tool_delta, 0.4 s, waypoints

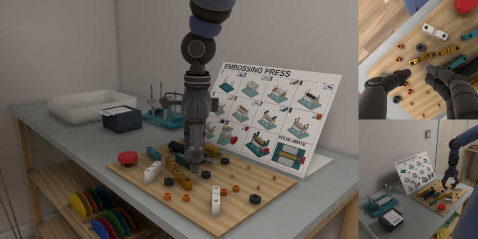R 39 307 671, -1 100 -1, 1 1 100, 34, tips 0 -29 177, 15 28 178, -15 28 178. Base. Camera 389, 0 29 96, 100 0 0

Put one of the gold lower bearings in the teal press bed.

R507499501499499542489t500507500i500494500m500494500 B500500500
